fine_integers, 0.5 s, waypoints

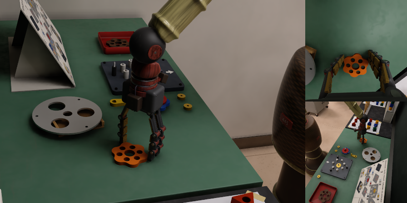R 717 88 18, 0 0 -100, -64 77 0, 81. Camera 1029 952 693, -31 -80 -51, -95 31 9
71729,8778,1828,10713,-29522,51,8093

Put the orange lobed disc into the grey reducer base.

71415,7918,9750,10717,-29515,53,7774
